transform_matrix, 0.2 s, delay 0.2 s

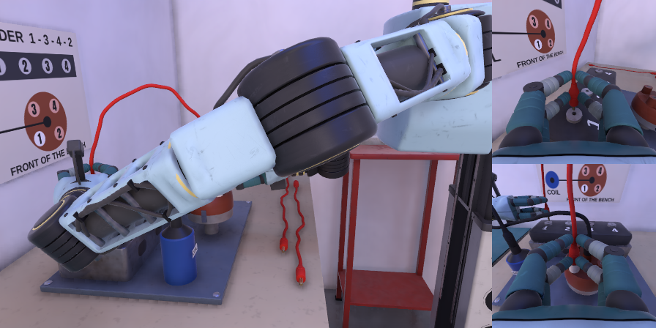R 425 125 162, 97 20 -14, 20 -98 1, 2, tips 19 -8 132, 19 11 132, -19 10 130, -19 -9 129. L 617 270 183, 55 -84 0, -84 -55 -1, 3, tips 18 9 132, 19 -10 131, -19 -12 130, -19 13 130. Base. Camera 201 746 366, 26 -93 -28, -96 -26 -2
right matrix: 0.132 0.200 0.971 0.425 0.037 -0.980 0.197 0.125 0.991 0.009 -0.137 0.162; gripper: 0.002; thumb: 0.019 -0.008 0.132; index: 0.019 0.011 0.132; middle: -0.019 0.010 0.130; ring: -0.019 -0.009 0.129
left matrix: -0.004 -0.838 0.545 0.617 -0.004 -0.545 -0.838 0.270 1.000 -0.006 -0.001 0.183; gripper: 0.003; thumb: 0.018 0.009 0.132; index: 0.019 -0.010 0.131; middle: -0.019 -0.012 0.130; ring: -0.019 0.013 0.130
base: 0.000 0.000 0.000

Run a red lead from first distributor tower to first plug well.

right matrix: 0.142 0.202 0.969 0.427 0.041 -0.979 0.198 0.126 0.989 0.011 -0.147 0.167; gripper: 0.000; thumb: 0.018 0.001 0.128; index: 0.019 -0.002 0.127; middle: -0.019 0.005 0.128; ring: -0.019 -0.006 0.128
left matrix: -0.002 -0.838 0.545 0.618 -0.003 -0.545 -0.838 0.271 1.000 -0.004 -0.002 0.182; gripper: 0.000; thumb: 0.019 -0.019 0.114; index: 0.019 0.028 0.104; middle: -0.019 0.023 0.107; ring: -0.019 -0.023 0.107
